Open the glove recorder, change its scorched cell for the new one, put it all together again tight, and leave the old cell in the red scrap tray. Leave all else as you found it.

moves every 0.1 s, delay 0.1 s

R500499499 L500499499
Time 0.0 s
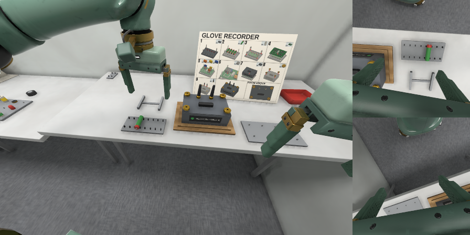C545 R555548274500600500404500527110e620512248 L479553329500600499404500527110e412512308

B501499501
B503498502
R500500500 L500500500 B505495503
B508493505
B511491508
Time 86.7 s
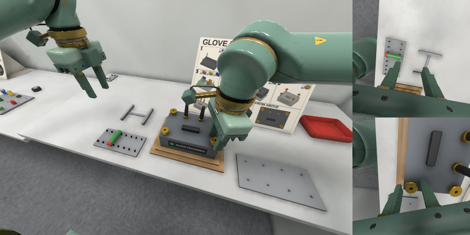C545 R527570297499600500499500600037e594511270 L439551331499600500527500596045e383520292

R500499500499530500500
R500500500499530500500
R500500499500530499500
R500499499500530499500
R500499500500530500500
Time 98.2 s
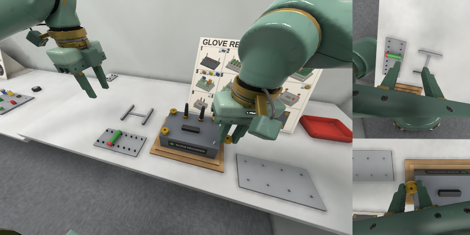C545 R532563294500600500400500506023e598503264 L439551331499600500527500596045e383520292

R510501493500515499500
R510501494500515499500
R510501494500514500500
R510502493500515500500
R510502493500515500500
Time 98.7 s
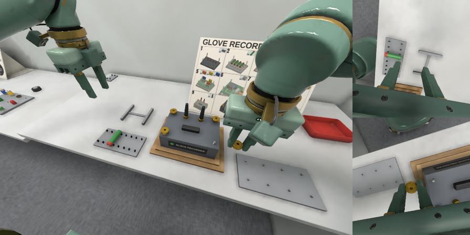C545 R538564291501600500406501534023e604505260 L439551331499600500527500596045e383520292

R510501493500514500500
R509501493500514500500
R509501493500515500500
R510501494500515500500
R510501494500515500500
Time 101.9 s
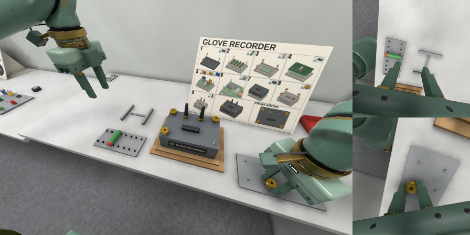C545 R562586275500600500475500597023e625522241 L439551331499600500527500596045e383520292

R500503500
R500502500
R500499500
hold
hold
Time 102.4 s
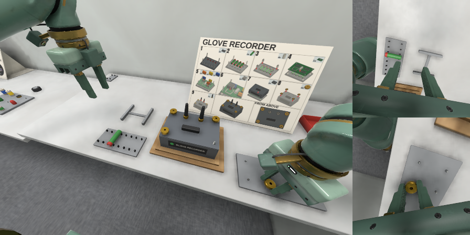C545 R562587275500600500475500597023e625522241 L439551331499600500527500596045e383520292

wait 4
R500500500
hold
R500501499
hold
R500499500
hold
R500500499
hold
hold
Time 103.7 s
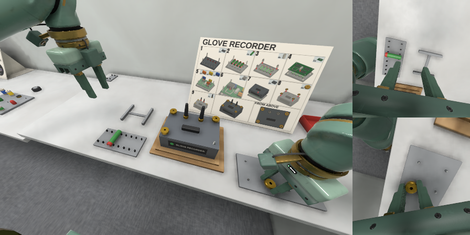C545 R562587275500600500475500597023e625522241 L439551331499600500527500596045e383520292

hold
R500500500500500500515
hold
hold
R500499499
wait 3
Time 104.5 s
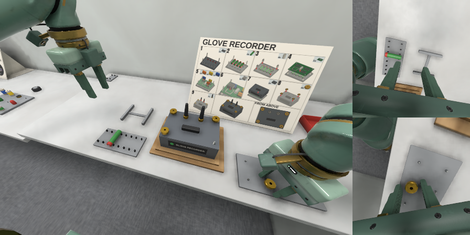C545 R562587275500600500475500597038e625522241 L439551331499600500527500596045e383520292

R500490499
R499479500500501500500
R493472502500504499500
R487469506500507500500
R481471509500511500500
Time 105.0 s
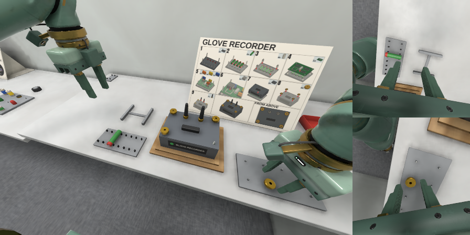C545 R560578276501600500479500598038e624518241 L439551331499600500527500596045e383520292

R476475510500514500500
R474476511500515500500
R474477512500515500500
R473481512500516500500
R472487513500516501500
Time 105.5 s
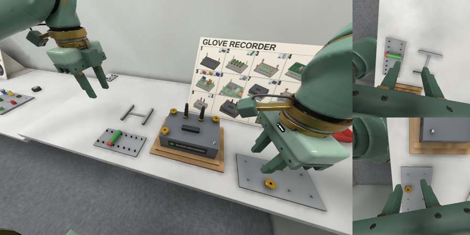C545 R546563283501600500509500600038e611509255 L439551331499600500527500596045e383520292

R471493513500515501500
R471498513500515500500
R470499513501515500500
R469499514501515500500
R470499513501515500500
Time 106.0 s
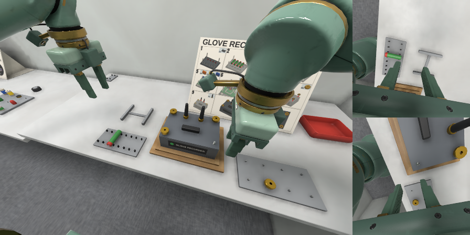C545 R531561290501600499535500594038e600507265 L439551331499600500527500596045e383520292

R470500513501515501500
R470500513501515501500
R470499513500515500500
R470499513500515500500
R470500513501515501500
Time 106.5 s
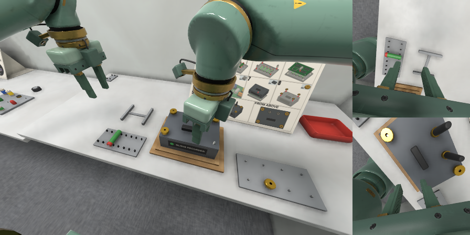C545 R514561297501600499561500579038e583507274 L439551331499600500527500596045e383520292

R470500513501515501500
R470499513501516500500
R470499513501516500500
R472500513501515500500
R478509510501514501500
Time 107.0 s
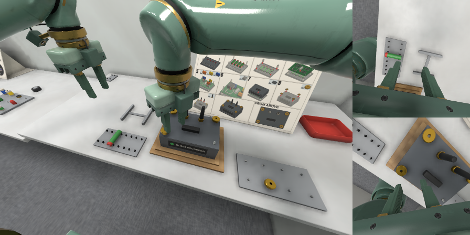C545 R496561305501600499584500555038e562508280 L439551331499600500527500596045e383520292

R485518506501512501500
R493521503500509500500
R498519501500506500500
R500512500501503500500
hold
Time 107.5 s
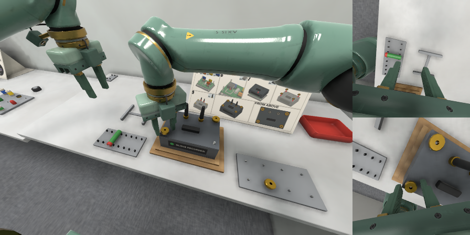C545 R491570307501600499591500541038e559514282 L439551331499600500527500596045e383520292

hold
R500499499
R500499499500500501495
R500499498
R499499497
R499499498
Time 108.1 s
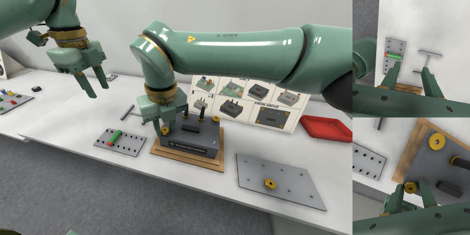C545 R491570307500600500591500541033e559514282 L439551331499600500527500596045e383520292

hold
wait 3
R500499499500500499496
hold
R500500500500500500496
R500500500
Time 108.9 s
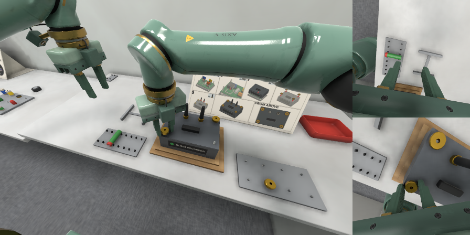C545 R491570307501600499591500541029e559514282 L439551331499600500527500596045e383520292

R500500500500500500496
hold
hold
R500499499500500500506
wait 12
R500499499500497500500
R500499499500490500500
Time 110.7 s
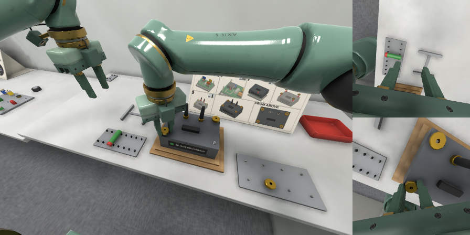C545 R491570307500600499591500541025e559514282 L439551331499600500527500596045e383520292

R500499499500486500500
R500499499500485500500
R500499499500485500500
R500499499500485500500
R500499499500485500500
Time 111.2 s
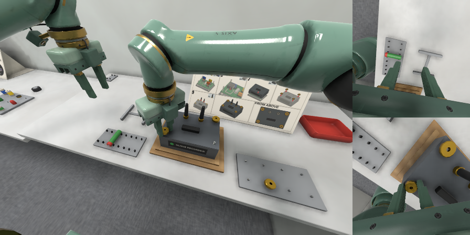C545 R491570307501600499577500564025e559513282 L439551331499600500527500596045e383520292

R500499499500484500500
R500499499500485500500
R500499499500485500500
R500499499500485500500
R500499499500485500500
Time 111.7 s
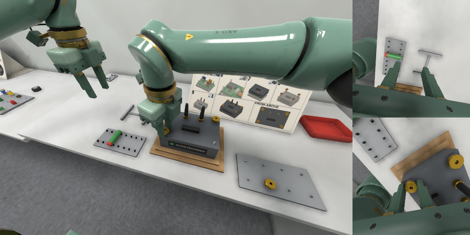C545 R491570307501600500555500583025e558512282 L439551331499600500527500596045e383520292

R500499499500485500500
R500499499500485500500
R500499499500485500500
R500499499500485500500
R500499499500485500500
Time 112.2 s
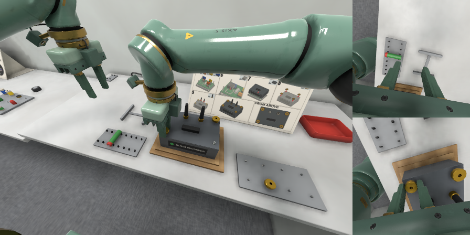C545 R491570307501600500526500597025e558511281 L439551331499600500527500596045e383520292

R500499499500485500500
R500499499500489500500
hold
R500499499500499500500
hold
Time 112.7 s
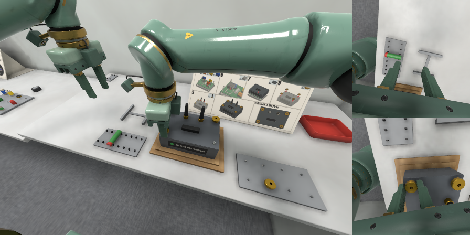C545 R491570307501600500510500599025e558511281 L439551331499600500527500596045e383520292

hold
R500499499500492500500
R500499499500479500500
R500499499500470500500
R500499499500467500500
R500499499500467500500
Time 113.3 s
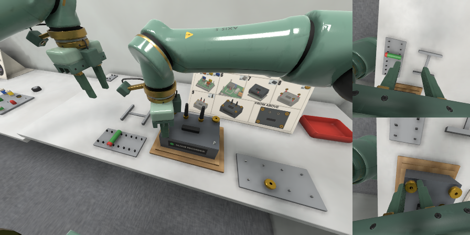C545 R491570307501600500476500597025e558510281 L439551331499600500527500596045e383520292

R500499499500467500500
R500499499500467500500
R500499499500467500500
R500499499500467500500
R500499499500467500500
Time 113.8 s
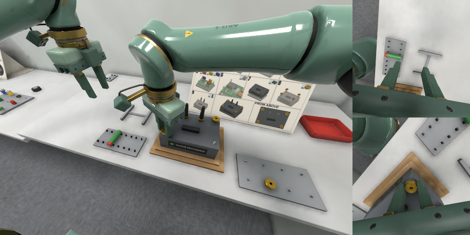C545 R491570307500600501423500564025e558509280 L439551331499600500527500596045e383520292

R500499499500467500500
R500499499500467499500
R500499499500467499500
R500499499499467500500
R500499499499467500500
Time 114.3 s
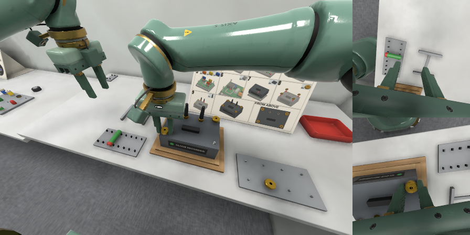C545 R491570307501600501401500511025e558508280 L439551331499600500527500596045e383520292

R500499499500475500500
R500499499500488500500
hold
hold
hold
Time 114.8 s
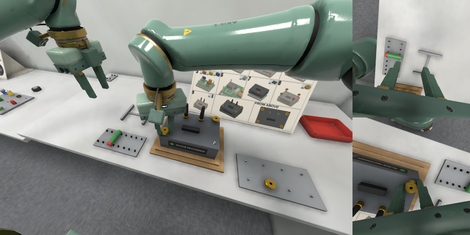C545 R491570307500600500403500476025e557507280 L439551331499600500527500596045e383520292

hold
hold
R500498499
hold
R500499499
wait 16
R500499499500500500514
hold
hold
hold
hold
hold
hold
hold
hold
hold
hold
R500500500500505500500
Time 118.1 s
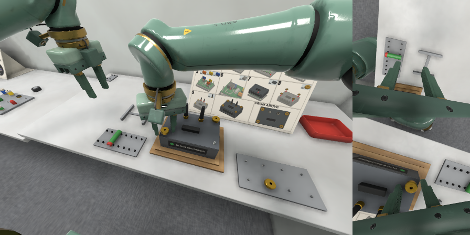C545 R491570307500600500403500476039e557507280 L439551331499600500527500596045e383520292

R500500500500517500500
R500499499500526500500
R500499499500529500500
R500500499500530500500
R500500499501531500500
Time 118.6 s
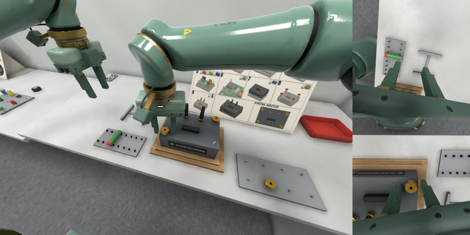C545 R491570307500600500400500510039e557508280 L439551331499600500527500596045e383520292

R500499499501530500500
R500499499500530500500
R500500500500530500500
R500500500500530500500
R501499499500530500500
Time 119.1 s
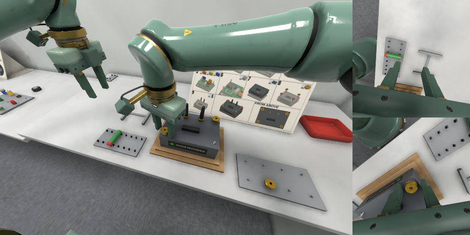C545 R491570307501600500422500563039e558508280 L439551331499600500527500596045e383520292

R501499499500530500500
R500500499500530500500
R499500499500530500500
R499499499501530500500
R500499500501530500500
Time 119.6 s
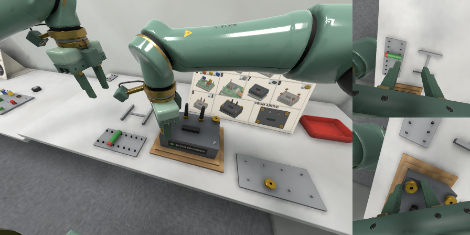C545 R491570307501600499470501595039e558509280 L439551331499600500527500596045e383520292

R500499500500529500500
R500499499500529500500
R500499499500530500500
R501500499500530500500
R501500500501530500500
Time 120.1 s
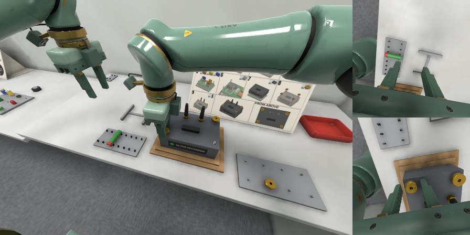C545 R491570307501600499527500596039e558509281 L439551331499600500527500596045e383520292

R500499500501530500500
R500499499500530500500
R500500499500530500500
R500500499500530500500
R499500499500530500500
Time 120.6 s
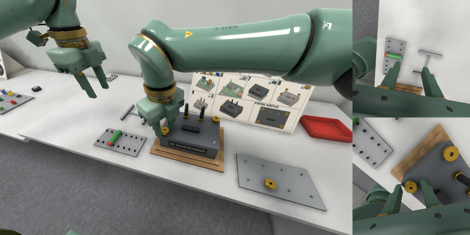C545 R491570307500600500579500561039e558510281 L439551331499600500527500596045e383520292

R499499499500530500500
R500499499500525500500
R501499500501513500500
hold
R500500499500500500500
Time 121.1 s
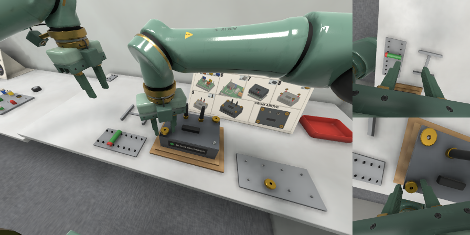C545 R491570307500600500597500524039e558511281 L439551331499600500527500596045e383520292

hold
hold
hold
hold
R500499500500500500496
hold
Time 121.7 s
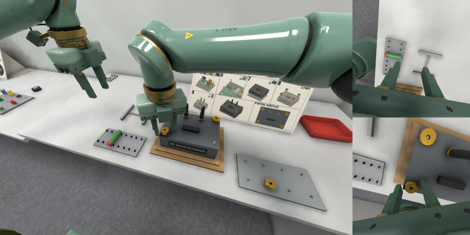C545 R491570307500600500597500524037e558511281 L439551331499600500527500596045e383520292

R500499499500500500496
hold
R500499499500500500496
hold
R500500500500500500496
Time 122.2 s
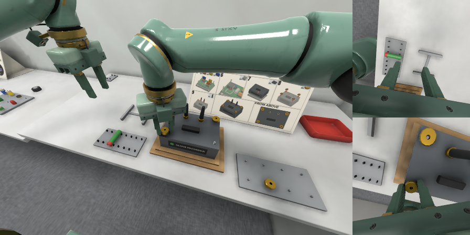C545 R491570307500600500597500524027e558511281 L439551331499600500527500596045e383520292

hold
R500500500500500500496
hold
hold
hold
R500500499
hold
hold
hold
hold
hold
hold
R500499499
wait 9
R500499499500494500500
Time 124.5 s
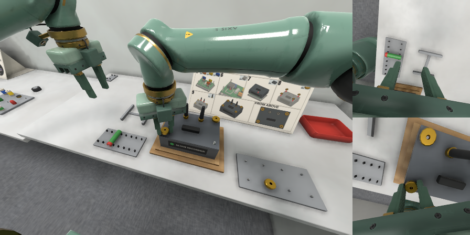C545 R491570307500600499597500524025e558511281 L439551331499600500527500596045e383520292

R500499499500478500500
R500499499500466500500
R500499499500462500500
R500499499500461500500
R500499500500461500500
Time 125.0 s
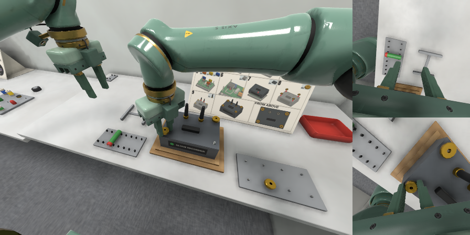C545 R491570307501600500567500575025e558509281 L439551331499600500527500596045e383520292

R500499500500461500500
R500499500500462500500
R500499500500462500500
R500499499500461500500
R500499499500461500500
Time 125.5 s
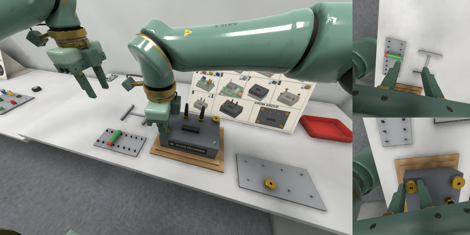C545 R491570307501600500498500600025e558508280 L439551331499600500527500596045e383520292

R500499499500461500500
R500499499500461500500
R500499499500461500500
R500499499500462500500
R500499499500462500500
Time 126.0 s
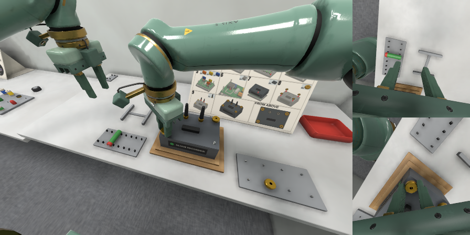C545 R491570307500600501431500572025e558507280 L439551331499600500527500596045e383520292

R500499499499461500500
R500499499499461500500
R500499499500461500500
R500499499500461500500
R500499499500461500500
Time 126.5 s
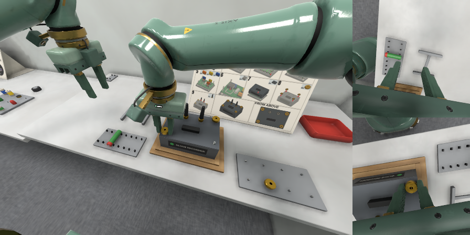C545 R491570307500600500401500513025e558507280 L439551331499600500527500596045e383520292

R500499499500468500500
R500499499500483500500
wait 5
R500498499
hold
R500499499
hold
hold
hold
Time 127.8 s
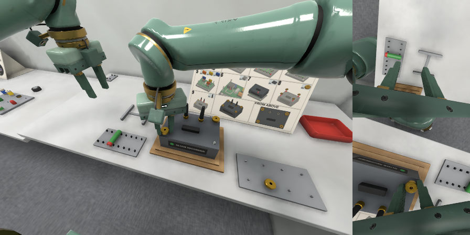C545 R491570307500600500403500476025e557506279 L439551331499600500527500596045e383520292

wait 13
R500499499500500500514
hold
hold
hold
hold
hold
hold
hold
hold
hold
hold
R500500500500503500500
R500500500500514500500
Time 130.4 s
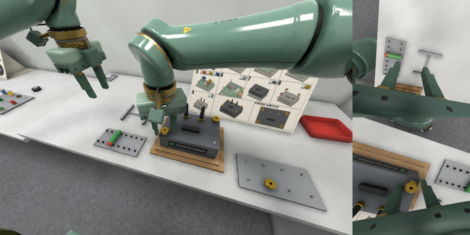C545 R491570307500600500403500476039e557506280 L439551331499600500527500596045e383520292

R500499499500525500500
R500499499500530500500
R500499499500530500500
R500500500501530500500
R500500500501530500500
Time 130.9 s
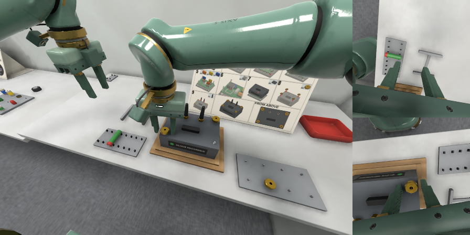C545 R491570307500600500403500525039e557506280 L439551331499600500527500596045e383520292

R500499499500530500500
R500499499500530500500
R500500499500530500500
R500500499500530500500
R500499499500530500500
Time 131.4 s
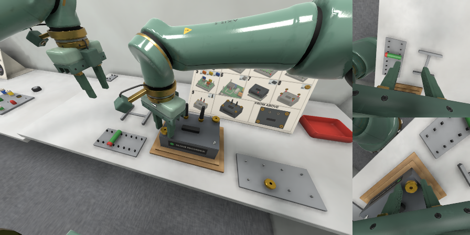C545 R491570307501600500433500574039e557507280 L439551331499600500527500596045e383520292

R500499499500530500500
R500499500501530500500
R500499500501530500500
R500499499500529500500
R500500499500529500500
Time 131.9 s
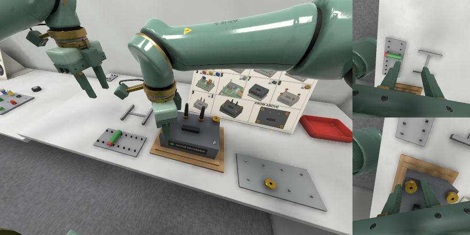C545 R491570307501600500479500598039e557507280 L439551331499600500527500596045e383520292

R500500500501530500500
R500499500501530500500
R500499499500530500500
R500500499500530500500
R500500499500530500500
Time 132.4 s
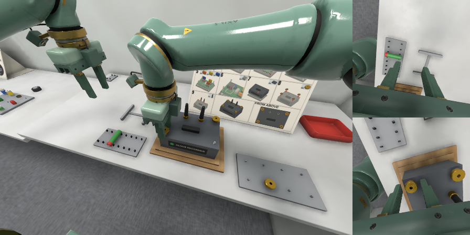C545 R491570307501600500536500593039e558507280 L439551331499600500527500596045e383520292

R500499499500530500500
R501499499500530500500
R501500499500530500500
R500500500501530500500
R500499500501530500500
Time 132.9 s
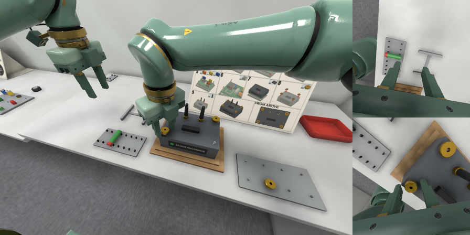C545 R491570307501600500585500553039e558508280 L439551331499600500527500596045e383520292

R500499499500527500500
R500500499500516500500
hold
R499499499
hold
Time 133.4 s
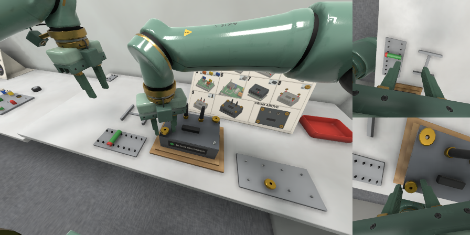C545 R491570307501600500597499524039e558508280 L439551331499600500527500596045e383520292

hold
R500500500
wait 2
R500499499500500500496
hold
R500499500500500500496
